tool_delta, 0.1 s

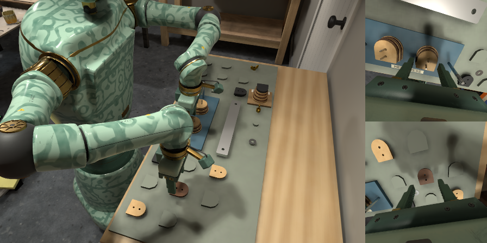R -20 617 408, 0 100 0, -30 0 -95, 59. L 22 625 649, 1 100 0, -30 0 -96, 61. Base. Camera 686, 0 70 71, 100 0 0

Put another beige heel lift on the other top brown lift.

R500500500 L500500501500500500501 B500500500
